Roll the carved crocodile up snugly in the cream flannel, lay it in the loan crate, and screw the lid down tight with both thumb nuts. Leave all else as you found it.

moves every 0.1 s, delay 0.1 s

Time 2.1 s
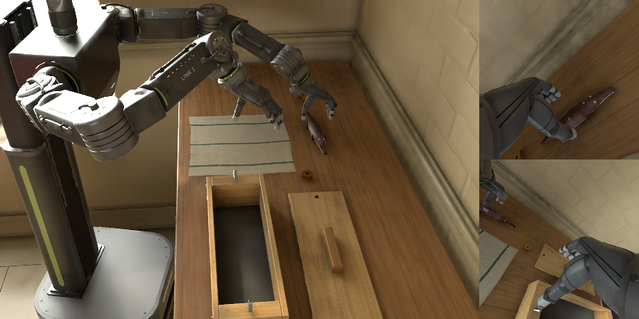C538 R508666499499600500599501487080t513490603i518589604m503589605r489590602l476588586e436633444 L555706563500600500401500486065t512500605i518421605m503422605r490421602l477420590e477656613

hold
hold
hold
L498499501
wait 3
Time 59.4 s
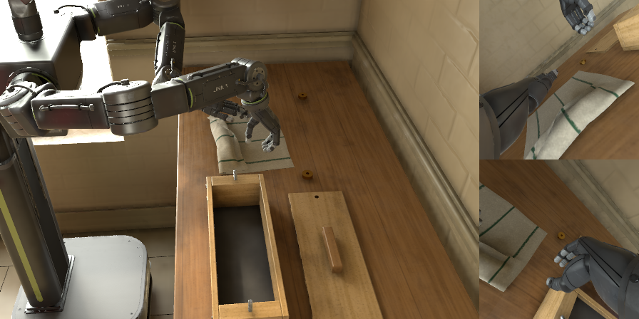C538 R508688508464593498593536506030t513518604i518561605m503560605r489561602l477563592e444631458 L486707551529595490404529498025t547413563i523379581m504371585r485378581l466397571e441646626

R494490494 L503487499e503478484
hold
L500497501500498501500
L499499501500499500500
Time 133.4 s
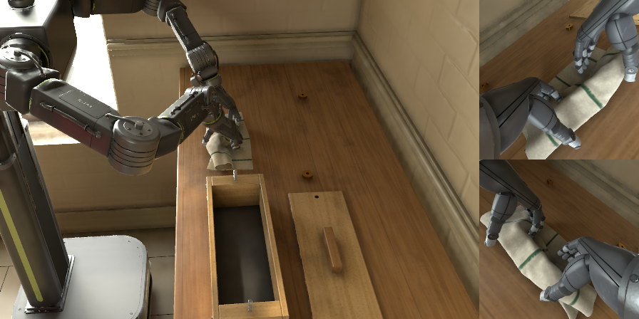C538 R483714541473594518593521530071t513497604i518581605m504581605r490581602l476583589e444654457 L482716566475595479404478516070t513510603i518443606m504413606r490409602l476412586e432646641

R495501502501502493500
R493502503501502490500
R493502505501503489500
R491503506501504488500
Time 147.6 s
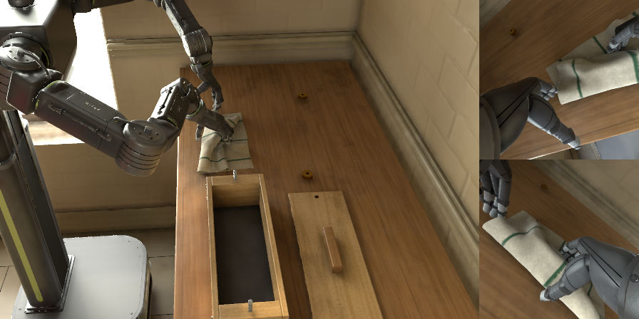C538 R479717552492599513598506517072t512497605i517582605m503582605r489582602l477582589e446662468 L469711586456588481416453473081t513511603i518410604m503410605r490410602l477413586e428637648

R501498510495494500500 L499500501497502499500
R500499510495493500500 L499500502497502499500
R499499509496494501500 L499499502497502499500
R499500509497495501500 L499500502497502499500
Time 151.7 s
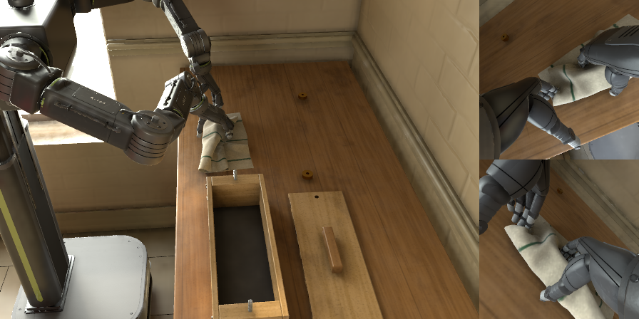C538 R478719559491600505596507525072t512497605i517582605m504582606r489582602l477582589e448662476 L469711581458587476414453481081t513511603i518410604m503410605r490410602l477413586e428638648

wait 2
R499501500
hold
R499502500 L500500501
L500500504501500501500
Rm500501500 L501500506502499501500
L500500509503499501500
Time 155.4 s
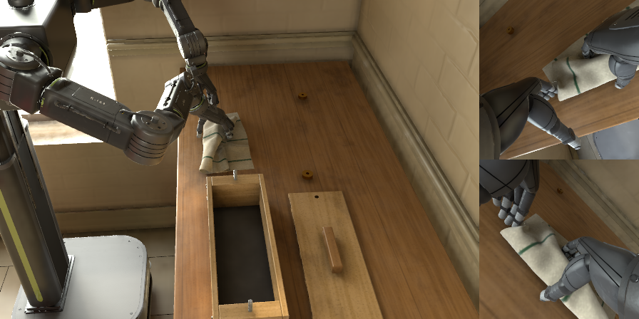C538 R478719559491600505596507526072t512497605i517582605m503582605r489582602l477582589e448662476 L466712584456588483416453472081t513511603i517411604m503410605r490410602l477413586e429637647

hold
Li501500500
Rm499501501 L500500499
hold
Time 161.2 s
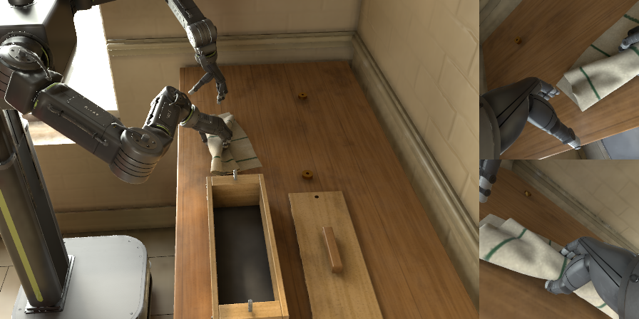C538 R482718548515598515599484504041t512512605i517566606m503564606r489563603l477563592e442666466 L473705588454588489415453475081t513511603i518414605m503410605r490410602l477413586e430632645

Rt501514497i500492499 L507508498502503500500
Rt501513498m500497500r501497499 L506509499502503500500
Rt501513498 L504510499
Rt500509499i500494499 L503510499
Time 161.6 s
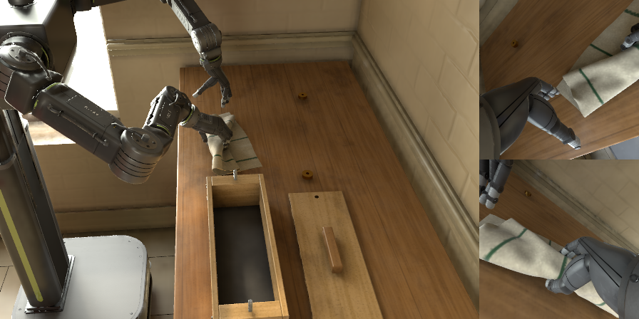C538 R482718548515598515599484504037t513515604i518566605m503562605r489561602l477562592e442666466 L476708588453588493415453477081t513511603i518414605m503410605r490410602l477413586e432633643

Rt500506499i500495499m500501500r500497500l500498500 L501510498
L500509498
L499508497
L500507498
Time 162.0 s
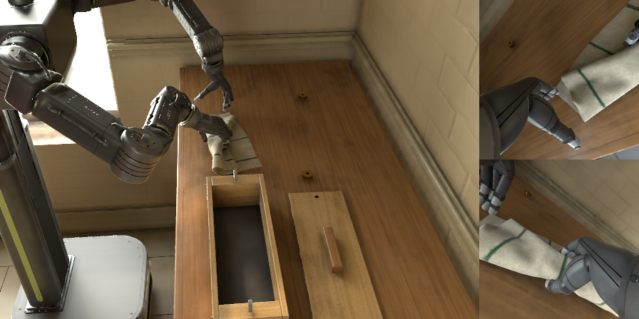C538 R482718548515598515599484504038t513514604i518565605m503563605r489560602l477561592e442666466 L477711587453588493415453478081t513511603i518414605m503410605r490410602l477413586e433635642

Ri500496500m500499500 L500505498
hold
hold
hold
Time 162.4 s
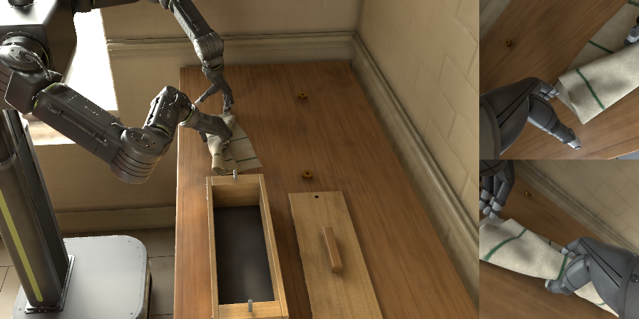C538 R482718548515598515599484504037t513514604i518565605m503562605r489559602l477561592e442666466 L477713587453588493414453478081t513511603i518414605m503410605r490410602l477413586e433636641

hold
L498500500
Rt500508499 L499501500
L499502500
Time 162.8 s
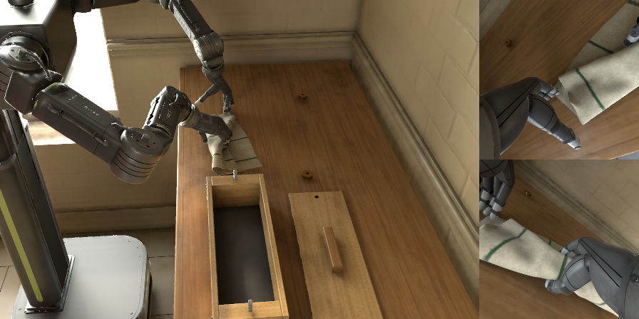C538 R482718548515598515599484504037t513514604i518565605m503562605r489559602l477561592e442666466 L477713587454588493414453478081t513511603i518414605m503410605r490410602l477413586e433636641

Ri500495499 L499503499
hold
Rt500509499
Ri500495500 L498501500
hold
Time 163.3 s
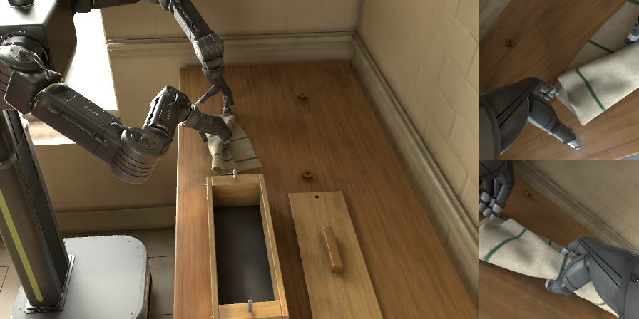C538 R481718548515598515599484504037t513514604i518565605m503562605r489560602l477561592e442666466 L477714587454588493414454477081t513511603i518414605m503411605r490410602l477413586e433636641

L499501500m501499500
L501500499
L503500499
L505500499
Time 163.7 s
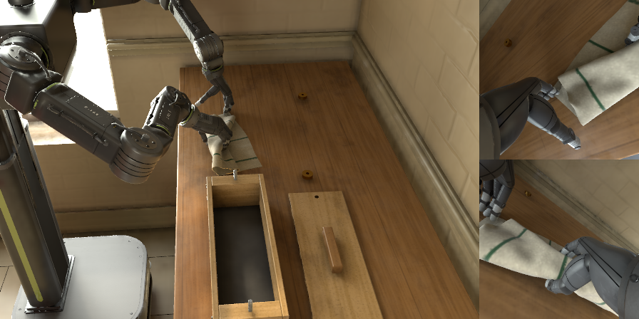C538 R481718548515598515599484504037t513514604i518565605m503562605r489559602l477561592e442666466 L477714587454589493414454477081t513511603i518414605m503411605r490410602l477413586e434636641

L507500499
L508500498
L509500498m501497500
Rt500509499 L509500498
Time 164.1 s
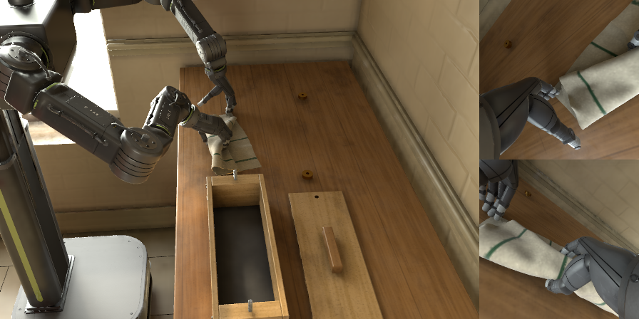C538 R481718548515598515599484504037t513514604i518565605m503562605r489559602l477561592e442666466 L480714586454588493414453477081t513511603i518414605m503412605r490410602l477413586e435637639

Ri500494499 L509500499m501496500
Rt500510499m500499500 L508500499
L508500499
L508500498m500495500
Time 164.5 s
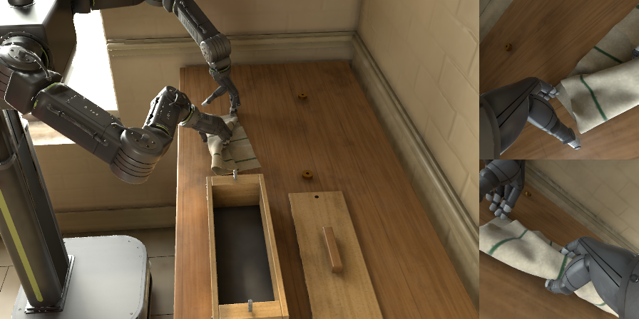C538 R481718548515598515599484504036t513514604i518565605m503562605r489559602l477561592e442666466 L483714586454588493414453477081t513511603i518414605m504412606r490410602l477413586e436637637

L507500498
L506500499
L504501499m500495499
hold
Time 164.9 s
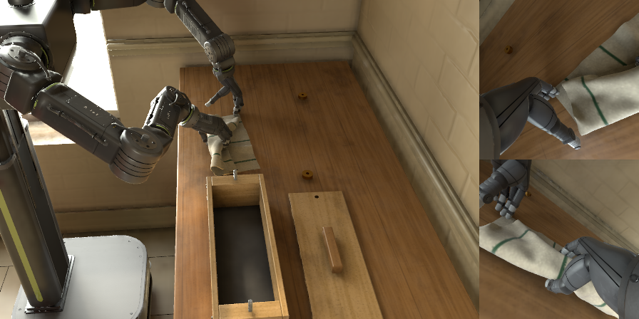C538 R481718548515598515599484504036t513514604i518565605m503562605r489559602l477561592e442666466 L485714585454588493414453477081t513511603i518414605m504412606r490410602l477413586e437638636

Lm499494499
L500500500
Lm500494499
Lm500494498
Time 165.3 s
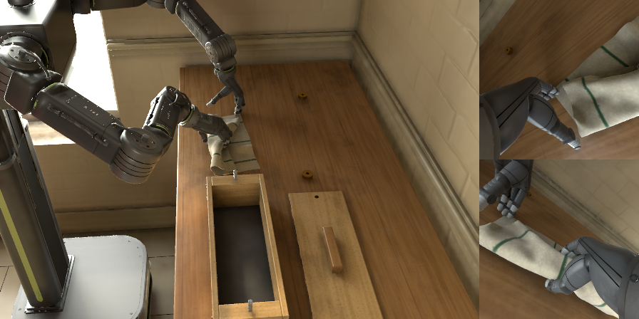C538 R481718548515598515599484504036t513514604i518565605m503562605r489559602l477561592e442666466 L486714585454588493414454477081t513511603i518414605m503411606r490410602l477413586e437638635

Lm500494498
hold
hold
L498492500500500498500t500497501i500501500m500501500r500503500l500502501
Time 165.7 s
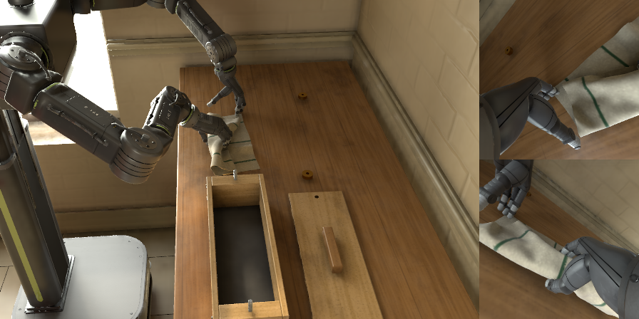C538 R481718548515598515599484504036t513514604i518565605m503562605r489559602l477561592e442666466 L486714585454588493414454477081t513511603i518414605m503409605r490410602l477413586e437638635

L498484499499500496500t500492501i500506500m500509500r500509500l500507503
R500499500500500503500 L498476498499499493500t500489501i500509500m500514501r500512500l500510505
R500498500501501505500 L498473497498499491500t500488500i500507499m500513500r500512500l500505502
R501498500501501508500 L496476495498499489500t500497500i500497499m500501500r500504500l499500500
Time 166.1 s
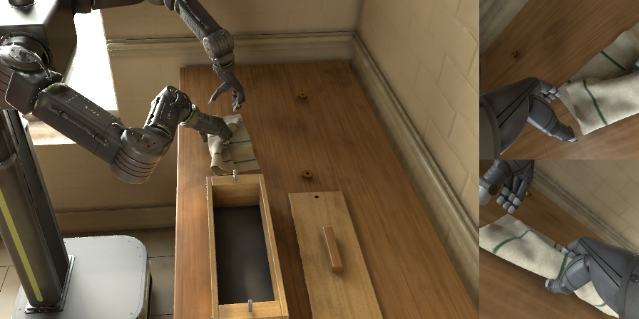C538 R482718548513598515599487504036t513515604i518565605m503562605r489559602l477561592e442666466 L486708585460591492412459477064t513499605i518424606m503421605r490422602l477423591e435635638

R501498500501501509500 L495480493499500488500t500492500i500501500m500502500r500504500l500501500
R502498500501500510500 L492483492499500487500t500497500i500503500m500504500
R503497500501500511500 L491485492500500486500t500494500i500503500m500503500l500502501
R504497499502500513500 L489486492500500484500t500501500m500502500e494492508
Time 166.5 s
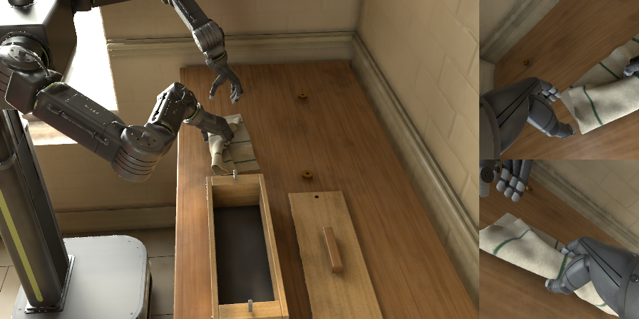C538 R482717548500599516600499503036t513515604i518565605m503562605r489559602l477561592e443665466 L484702582475596491406474477056t513493605i518425605m503424605r490426602l477424591e433632642

R503497500502500514500 L488487491501501483500t500499500i500501500
R504497500502501514500t500510499i500493500 L487489491501501482500t500502500i500502500m500502500
R504497500501501514500t500512499m500499500 L488491490500501482500
R504497500501501515500t500513498i499492499 L489495488500502482500
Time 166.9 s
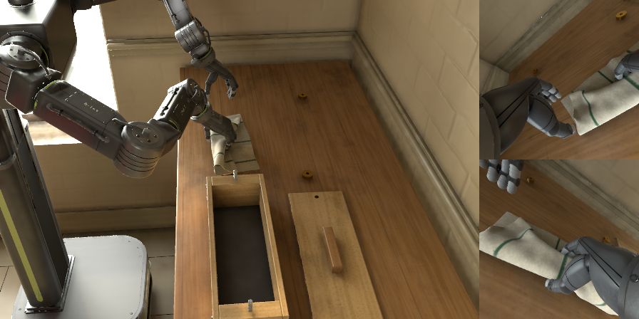C538 R483717548485597518599515503036t513515605i518566606m503562605r489559602l477561592e444663467 L482699580495600492403493478056t513495605i518426605m503426605r490426602l477425592e431631644

R504497500502501516500i499491499m500498500e507492506 L491498487499502482500
R504497500502501516500t500513498e508487507 L493499486499503482500
R504496500502501516500e509484507 L494500485499504482500
R504496500501501516500r500499500l500498500e508486509 L494499485499504482500
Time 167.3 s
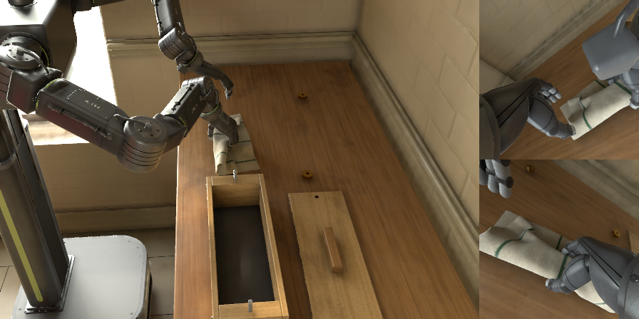C538 R484716548468593520595533502035t513515605i517566605m503561605r489559602l477561592e447659469 L480698575515599491403513482056t513495605i518427605m503426605r490426602l477425592e431634645

R504497500501501516500e507490510 L494500485499505483500
R504497500501502515500e507490512 L494500485499505483500
R504497500501502515500t500513498r500499500e508488512 L495501485499506483500
R504497500501502515500e508486513 L494501485499506484500
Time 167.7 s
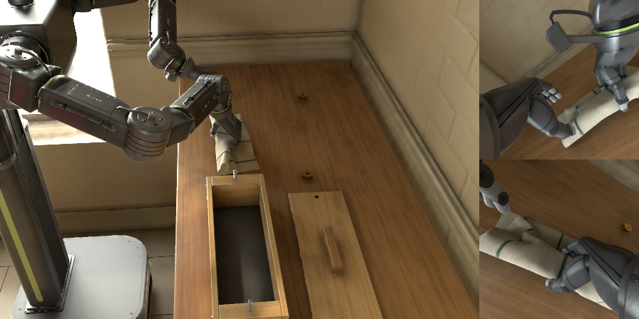C538 R485715549454586521588547501035t513516605i517565605m503561605r489558602l476560592e449655472 L480698571530595489405529486056t513495605i518427605m503426605r490426602l477425592e432638643

R504497501501501514500i500490499e508486514 L495502486499506484500
R504497500501501513500r500499500e506490514 L497503487499505485500
R503497500501501512500e506492514 L500506487500505486500
R502498500501502512500m500498499e505494514 L504508488500505487500
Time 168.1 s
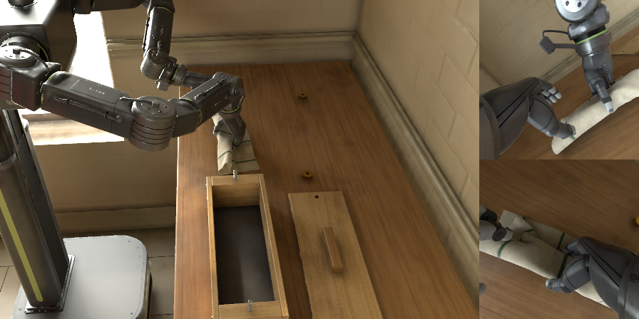C538 R486714549442578523580560500035t513516605i517565605m503561605r489558602l476560592e451652476 L479699567545588487411544492056t513495605i518427605m503426605r490426602l477425592e433643641

R502498499501502511500t501513497e504494514 L507509489500505488500
R502498500500501510500e504495514 L508510490500504490500
R501498500500501508500e503496512 L507510491500504491500
Re502498509 L505507494e500513496
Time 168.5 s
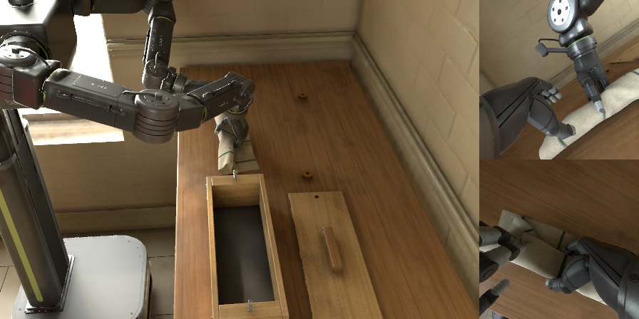C538 R487714549433570524572569500034t513516604i517565605m503560605r489557602l477560592e452650480 L482703563554582484416555496056t513495605i518427605m503426605r490426602l477425592e434648638

hold
R499498500500500501500
hold
hold
